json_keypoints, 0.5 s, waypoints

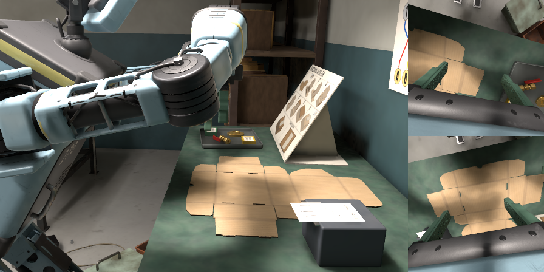R 470 -15 1062, 0 0 -100, 0 100 0, 110. L 443 229 979, -2 -6 -100, 2 100 -6, 110. Base. Camera 422 -941 1253, 1 97 -26, 100 0 1
{"right": {"points": [470.2, -15.3, 1182.2, 470.3, -80.4, 1062.2, 470.3, 49.6, 1062.2]}, "left": {"points": [445.8, 236.8, 1098.6, 444.4, 294.2, 974.8, 441.2, 164.5, 982.9]}, "base": [0.0, 0.0, 0.000]}

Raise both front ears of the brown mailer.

{"right": {"points": [470.3, -15.5, 1181.7, 470.4, -80.5, 1061.7, 470.4, 49.5, 1061.7]}, "left": {"points": [445.9, 220.4, 1104.4, 448.8, 285.1, 984.3, 442.2, 155.2, 984.6]}, "base": [0.2, 0.3, 0.000]}
